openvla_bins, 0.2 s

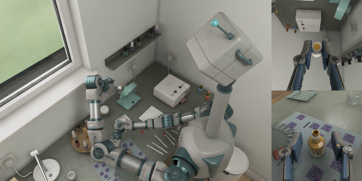R -158 422 1450, -26 86 -43, -96 -20 18, 51. L -103 -3 1317, 43 15 89, -75 -49 44, 17. Base. Camera 1402, 0 -66 -75

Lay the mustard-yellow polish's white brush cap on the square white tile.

132 101 119 128 128 128 134 128 128 128 128 128 128 0 128 128 128
